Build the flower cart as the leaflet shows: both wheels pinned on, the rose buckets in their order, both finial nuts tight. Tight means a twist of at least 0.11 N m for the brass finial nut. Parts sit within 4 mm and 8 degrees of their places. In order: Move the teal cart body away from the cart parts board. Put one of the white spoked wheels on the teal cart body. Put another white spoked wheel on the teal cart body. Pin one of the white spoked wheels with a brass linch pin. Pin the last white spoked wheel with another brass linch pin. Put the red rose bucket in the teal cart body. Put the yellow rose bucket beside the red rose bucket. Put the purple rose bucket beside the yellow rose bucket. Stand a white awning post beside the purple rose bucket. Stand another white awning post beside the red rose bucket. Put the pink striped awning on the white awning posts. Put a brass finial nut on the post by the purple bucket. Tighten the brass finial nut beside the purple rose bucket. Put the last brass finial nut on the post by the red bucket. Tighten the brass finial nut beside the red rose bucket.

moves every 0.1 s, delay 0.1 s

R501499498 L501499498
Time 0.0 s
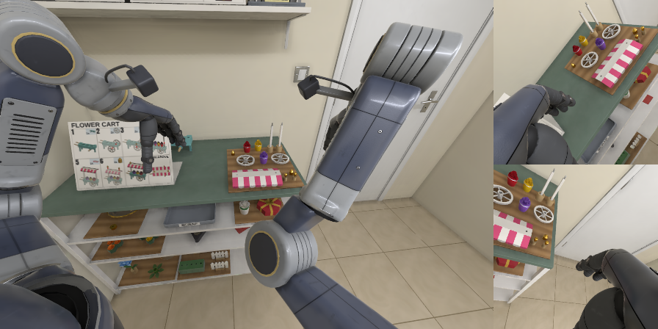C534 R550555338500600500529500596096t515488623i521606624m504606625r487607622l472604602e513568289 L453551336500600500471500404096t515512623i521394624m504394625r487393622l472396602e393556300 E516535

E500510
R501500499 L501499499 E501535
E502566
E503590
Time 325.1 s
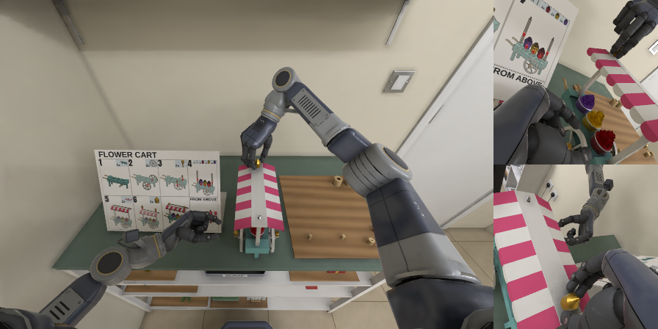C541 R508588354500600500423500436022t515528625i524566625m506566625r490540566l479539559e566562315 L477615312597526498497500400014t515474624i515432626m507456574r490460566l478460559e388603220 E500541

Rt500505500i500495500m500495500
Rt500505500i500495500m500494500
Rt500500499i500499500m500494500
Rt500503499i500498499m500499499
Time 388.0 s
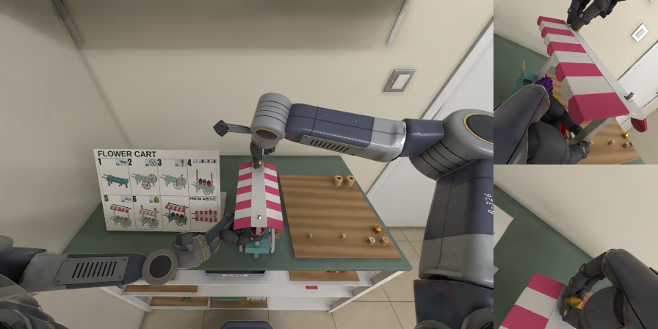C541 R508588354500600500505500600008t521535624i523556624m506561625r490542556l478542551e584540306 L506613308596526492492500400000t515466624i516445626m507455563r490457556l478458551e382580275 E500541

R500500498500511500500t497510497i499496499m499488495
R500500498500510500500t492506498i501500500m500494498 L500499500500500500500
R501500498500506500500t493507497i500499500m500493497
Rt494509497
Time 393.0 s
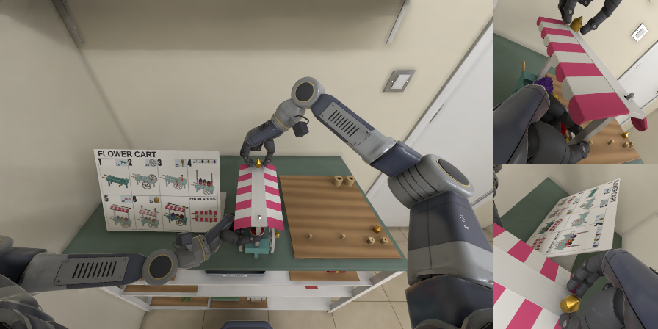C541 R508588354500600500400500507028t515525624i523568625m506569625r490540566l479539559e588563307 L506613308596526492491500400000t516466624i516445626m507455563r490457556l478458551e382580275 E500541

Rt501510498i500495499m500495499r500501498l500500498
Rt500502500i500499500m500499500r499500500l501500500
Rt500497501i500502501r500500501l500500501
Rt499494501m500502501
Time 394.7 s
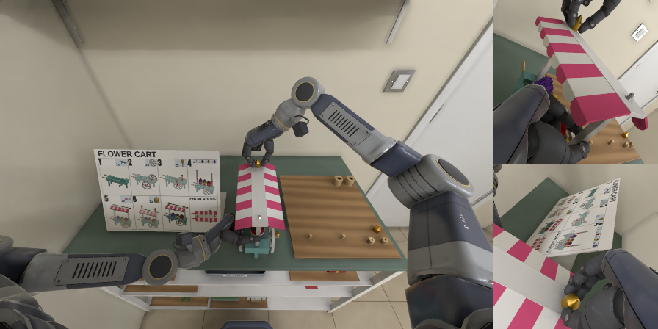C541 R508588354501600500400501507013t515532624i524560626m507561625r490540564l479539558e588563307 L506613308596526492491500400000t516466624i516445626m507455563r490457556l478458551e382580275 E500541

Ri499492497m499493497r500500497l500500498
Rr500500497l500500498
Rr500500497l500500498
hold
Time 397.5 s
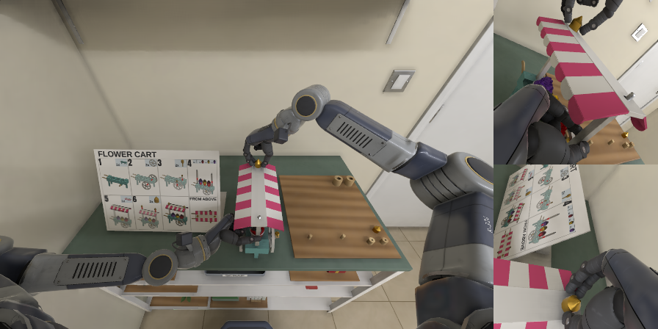C541 R508588354500600500412500548024t512527624i524565625m506567625r490542557l478542551e594558303 L506613308596526492491500400000t516466624i516445626m507455563r490457556l478458551e382580275 E500541

Rt502500500r500499503l501498505
Rr500501505l501499504
hold
Rl500500502
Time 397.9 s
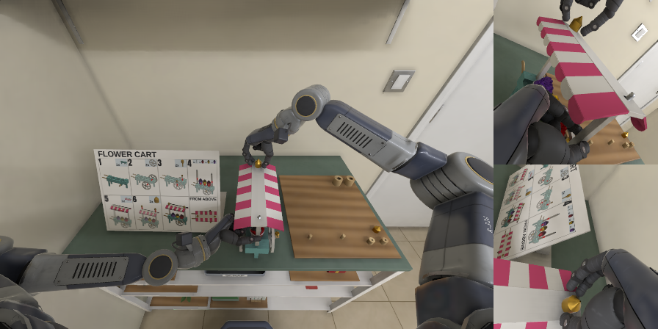C541 R508588354500600500412500548028t515525624i524568625m506569625r490541563l479539557e594558303 L506613308596526492491500400000t515466624i516445626m507455563r490457556l478458551e382580275 E500541

Rr500500502l500500502
hold
Rr500499501
Rr500499501
hold
R501500499
R503501500
R503501501
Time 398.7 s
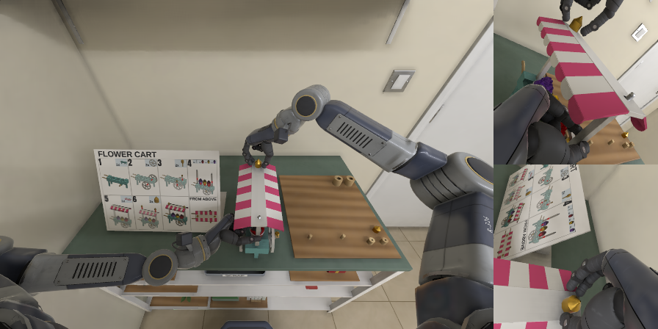C541 R508588354500600500412500548027t515525624i524568625m506569625r490540566l479539560e594558303 L506613308596526492491500400000t515466624i516445626m507455563r490457556l478458551e382580275 E500541

hold
hold
hold
Rt500505500i500496500m500495500
hold
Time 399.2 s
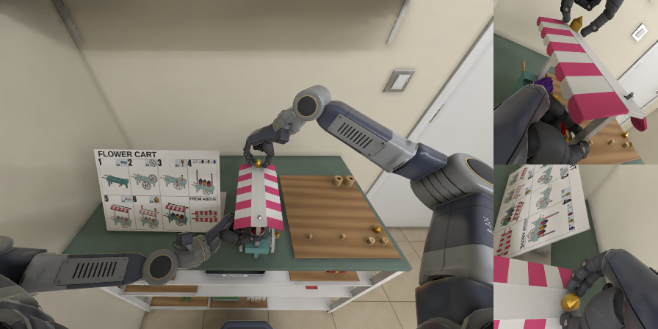C541 R509589354500600500412500548027t515526624i524568625m506568625r490540566l479539560e595559303 L506613308596526492491500400000t516466624i516445626m507455563r490457556l478458551e382580275 E500541

Rt500505500i500496500m500495500
Rt500499500i500496500m500495500
Ri500496500m500495500
Ri500496500m500495500
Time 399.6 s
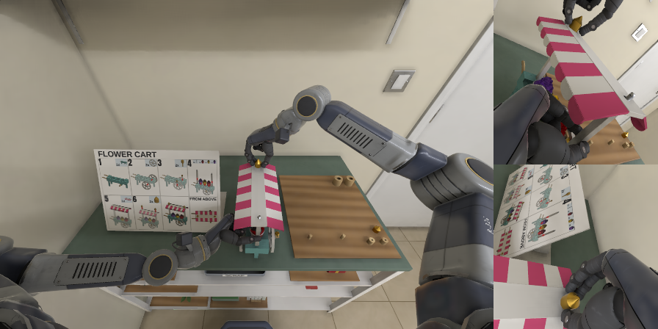C541 R509589354500600500412500548018t515529624i524563625m506561625r490540566l479539560e595559303 L506613308596526492491500400000t515466624i516445626m507455563r490457556l478458551e382580275 E500541

Ri500496500m500495500
Ri500495500m500495500
Ri500497500m500497500
Rt501512497i499496498m500496497r500500499l500500499
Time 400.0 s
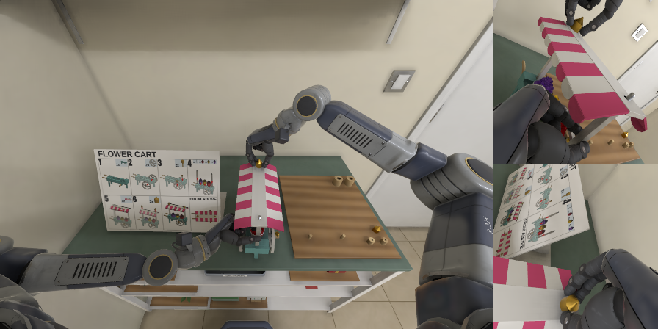C541 R509589354500600500412500548015t514527624i524558626m506556626r490540566l479539560e595559303 L506613308596526492491500400000t516466624i516445626m507455563r490457556l478458551e382580275 E500541

Rt503523493i498492496m499492495r500500497l500500497
R501500499500503500500t503530489i497488495m499488493l501500497
R500499499501507500500t503527490r500500497
R500499499501510500500i497487495m499487493r500500497l501501498
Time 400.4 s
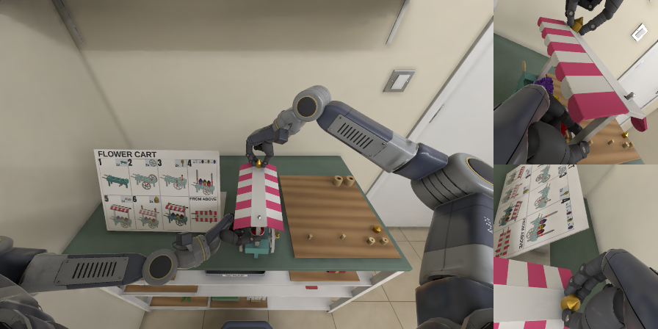C541 R509589354500600500414500551011t514531624i524558625m506556625r490540563l479539557e595559303 L506613308596526492491500400000t515466624i516445626m507455563r490457556l478458551e382580275 E500541

R500499499500510500500i498487495l500500498e502491498
R501499499500510500500r500500497l500500498
R501499499500510500500t507526490r500500497l500500498
R500499499500507500500
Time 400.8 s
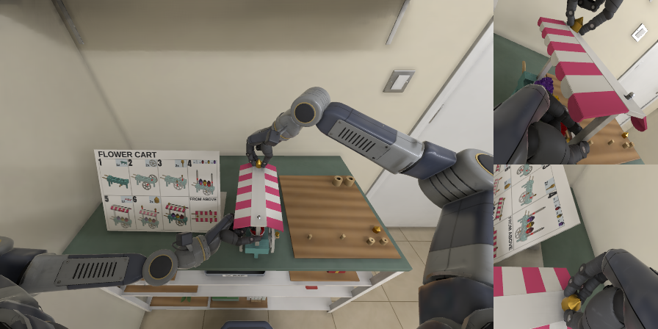C541 R509589354500600500423500563010t511531624i524557625m504556625r490540560l479540555e596556302 L506613308596526492491500400000t516466624i516445626m507455563r490457556l478458551e382580275 E500541

Rr500501497l500501498
hold
hold
R501499499500505500500t508526490r499501499l500501499
R501499499500509500500
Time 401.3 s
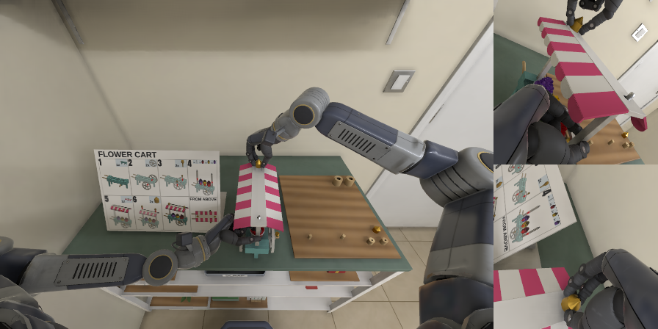C541 R509589354500600500425500566010t511531624i524557625m504556625r490541557l479541552e596555302 L506613308596526492491500400000t515466624i516445626m507455563r490457556l478458551e382580275 E500541

R500499499501510500500
R500499499501510500500t508522492m502492496r500501499l500501499
R500499499500510500500t508524491i496486494m501491496
R500499499500509500500t509525490i496485493m501490495r500502499l500500499e497491500
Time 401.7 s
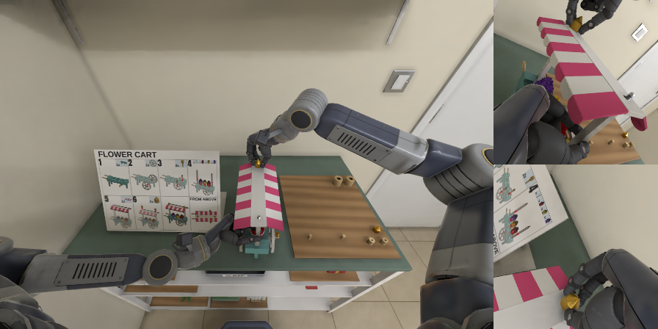C541 R509589354500600501435500576008t512533623i525558625m505554624r490542556l478542551e596552301 L506613308596526492491500400000t515466624i516445626m507455563r490457556l478458551e382580275 E500541

R500499498500506500500i496485494
hold
hold
hold
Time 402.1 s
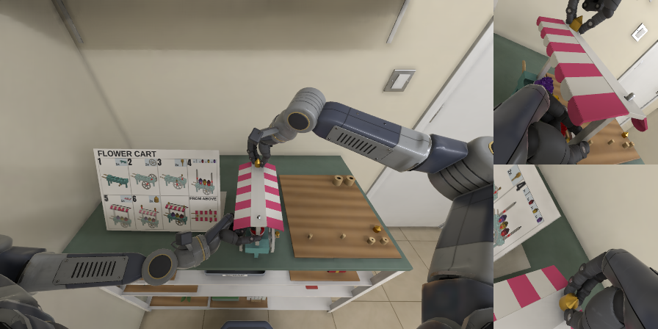C541 R509588354500600501442499582008t512533623i524558625m506554624r490543555l478542551e595549301 L506612308596526492491500400001t515466624i516446626m507455563r490457556l478458551e382579275 E500541

Rt505513496i498492497m499495498
Rt499500500i500499500m500499500
Rt500498500i500501500m500502500
Rt501497500i500503500m501503500
Rt501497500i500504500m500504500
Rt501493500i500508500m500511500r500499502l500499501
Rt502494500i500510499m500515500r500496504l501498505
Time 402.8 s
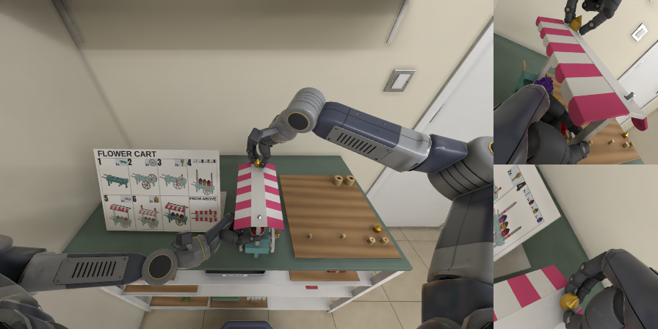C541 R509588354500600500443500582015t512529623i524562626m507558625r490543555l478542551e595549301 L506612308596526492491500400000t515466624i516445626m507455563r490457556l478458551e382579275 E500541

Rt502496501i499507500r500499505l500499504
Ri500503500m500505501r500499503l501498504
Rm500500501r500501504l501499504
Rt501500500i500499500l501499504
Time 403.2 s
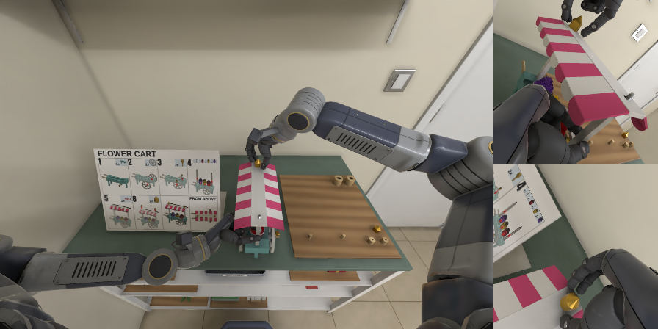C541 R509588354500600500443500582033t514523624i524571625m507572625r490541560l478540555e595549301 L506612308596526492491500400000t515466624i516445626m507455563r490457556l478458551e382579275 E500541

Rr500501503
Rr500500502l500500502
hold
Rr500499501
Rr500499501
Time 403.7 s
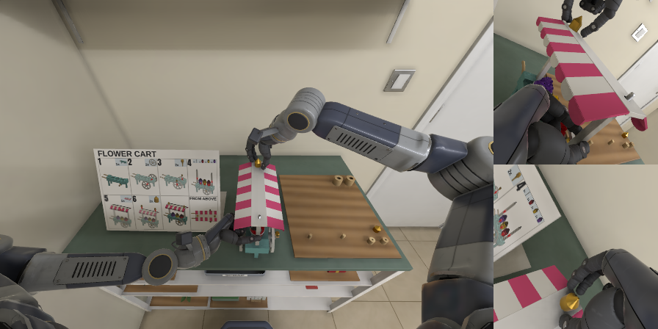C541 R509588354500600500443500582032t515523624i524570625m506571625r490541565l479539560e595549301 L506612308596526492491500400000t515466624i516445626m507455563r490457556l478458551e382579275 E500541

hold
Rt500498500i500502500m500502500r500499501
hold
R500496499
R500489499
R500487498500496500500
R500493498500490500500
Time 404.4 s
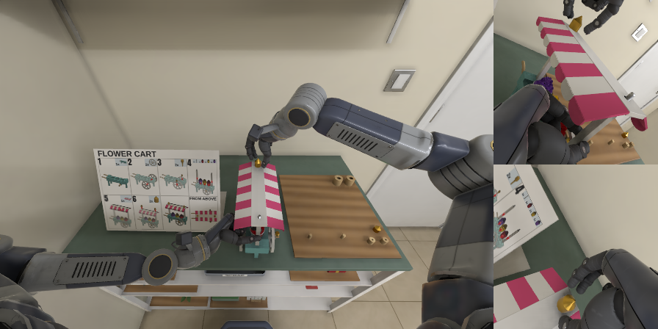C541 R508585354500600500442500581036t515522624i524572625m506573626r490540566l479539560e595548301 L506612308596526492491500400000t515466624i516445626m507455563r490457556l478458551e382579275 E500541

R501499499500482500500
R501500499500474500500e500517503
R501500499500469500500
R500500499500467500500
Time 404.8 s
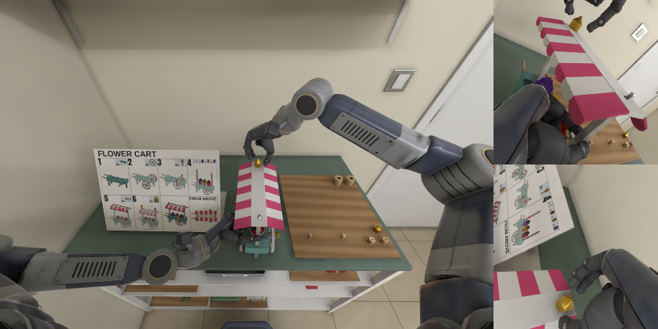C541 R509584354500600500419500559036t515521624i524572625m506573626r490540566l479539560e595553302 L506612308596526492491500400000t515466624i516445626m507455563r490457556l478458551e382579276 E500541

R500499499500467500500
R500499499500468500500e483508511
R499500499500468500500
R499500499501468500500
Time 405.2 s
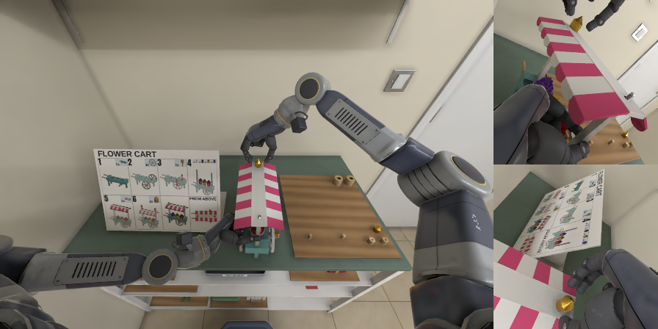C541 R509585354500600500401500514036t515521624i524572625m506573626r490540566l479539560e590560306 L506613308596526492491500400000t515466624i516445626m507455563r490457556l478458551e382579275 E500541

R500500499501468500500
R500499499500468499500e469494513
R500499499500471499500
R500499499500478500500
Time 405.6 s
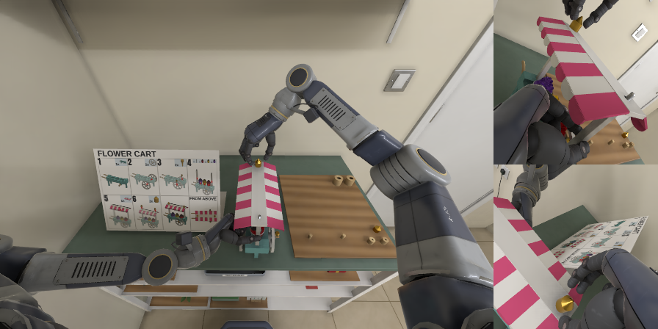C541 R508584354500600500406500465036t515521624i524572625m506573626r490540566l479539560e579560311 L506612308596526492491500400000t516466624i516445626m507455563r490457556l478458551e382579275 E500541

R501499498500487500500
R501499498500494500500
hold
hold
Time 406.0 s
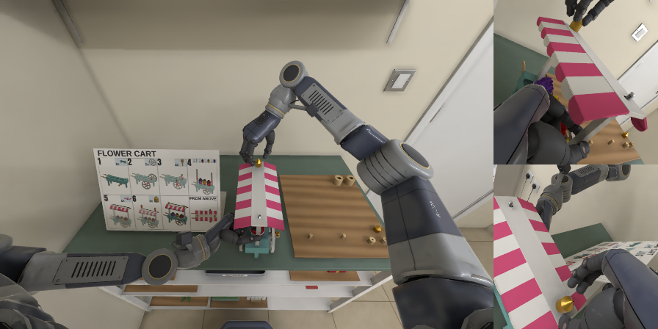C541 R508584354500600500414499449036t515521624i524572625m506573626r490540566l479539560e572558313 L506612308596526492491500400000t515466624i516445626m507455563r490457556l478458551e382579276 E500541

hold
Rt500496501i499505501m499496498
Rt500486502i497516502m499483487
Rt500475500i494526500m499473469
Rt500472498i493525498m500476460
Rt501480497i495517496m501488467
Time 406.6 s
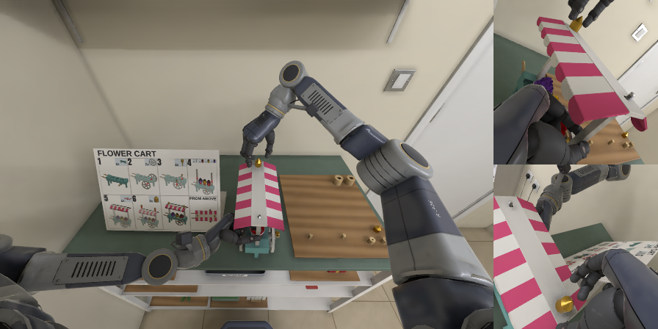C541 R508584354500600500414500450048t514508626i521588627m505554611r490540566l479539560e572558314 L506612308596526492491500400000t516466624i516445626m507455563r490457556l478458551e382579276 E500541

Ri497508498
Rm501499493
Rm500501495
Rt500499500
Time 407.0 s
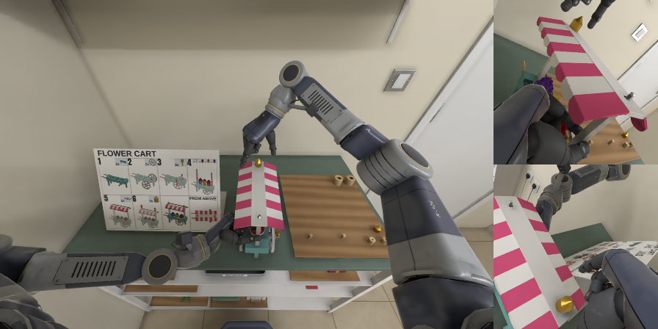C541 R508584354500600500414500450070t515489623i515606624m506542578r490540566l479539560e572558314 L506612308596526492491500400000t516466624i516445626m507455563r490457556l478458551e382579276 E500541

hold
hold
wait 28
Rt500505502i500492502 Lt501482493i503516493
Rt500513502i500483502
